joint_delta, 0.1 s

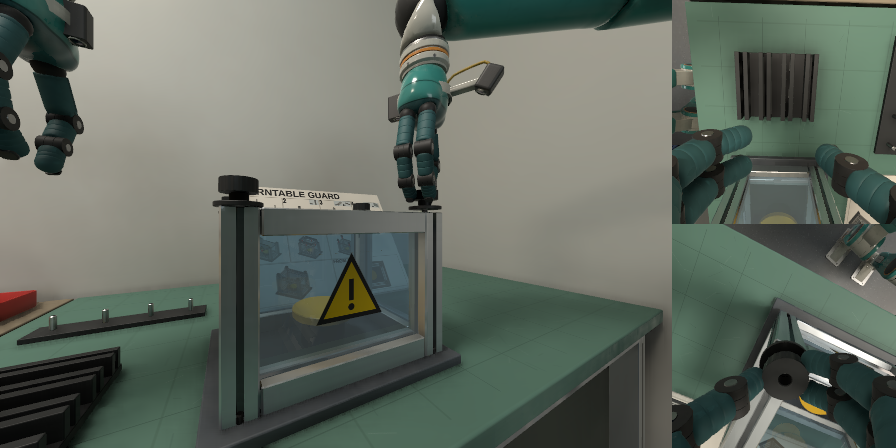R joints 132 81 -85 112 -63 94 112, 431 -220 216, 0 0 -100, -62 79 0, 23, tips 0 -21 145, 12 20 147, -12 18 146. L joints 136 72 -86 105 -61 95 70, 448 172 237, 0 0 -100, 99 13 0, 43, tips 0 31 145, 12 -30 146, -12 -30 146. Torso joints 418. Base. Head -17 0. Camera 187 -26 172, 96 -30 0, -30 -96 0

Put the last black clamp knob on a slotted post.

R510503486502502495713485t500512496i500490496m500492498 L500499500500500500501501t500501500i500501500m500501500 B500500500 E501500
